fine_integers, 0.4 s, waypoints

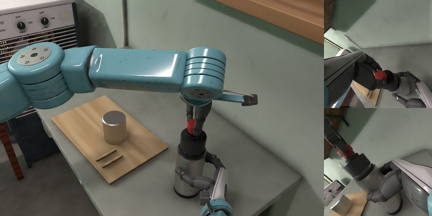R 622 47 104, 1 98 -17, 100 -1 1, 64, tips 15 8 124, 21 88 126, 5 88 125. L 625 53 233, 2 -1 -100, -64 -77 0, 27, tips 15 -25 124, 21 -67 125, 4 -67 125. Camera 217 -274 673, 54 58 -61, 75 -65 4
62165,4729,10421,-13431,-13353,-11328,6445,1529,850,12442,2146,8788,12569,450,8801,12531,62455,5282,23268,29450,-10743,301,2691,1491,-2491,12415,2123,-6667,12538,384,-6697,12539

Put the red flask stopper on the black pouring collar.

62144,4749,10426,-13426,-13358,-11335,4976,1798,4649,11644,2005,6385,12283,455,7405,12331,62437,5257,22897,29473,-10748,235,1206,1657,-4383,11919,2051,-5369,12139,440,-6155,12306
